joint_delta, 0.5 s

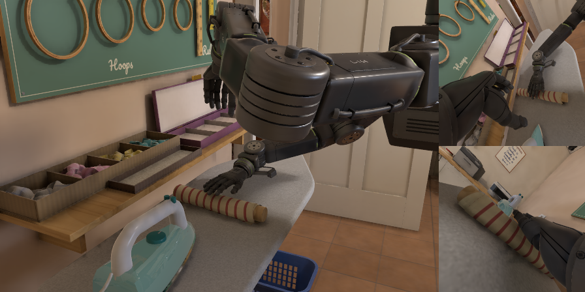R joints 39 17 -60 65 115 -44 -86, 505 66 886, 6 53 -85, 7 84 53, 25, tips 47 87 62, 22 120 81, 4 129 86, -15 122 81, -33 103 72. L joints 86 71 -68 127 93 -69 12, 433 196 1195, 0 0 -100, -70 71 0, 62, tips 12 -2 104, 18 -77 106, 3 -76 105, -11 -76 103, -23 -76 91. Torso joints 829. Base. Camera 37 911 1366, 48 -82 -30, -87 -50 0

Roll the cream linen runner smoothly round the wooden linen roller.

R478524521501512476469501t501500500i500500500m500500500r500499500l500500500 L500500500500499500500501t500500500i500500500m500501500r500500500l500499500
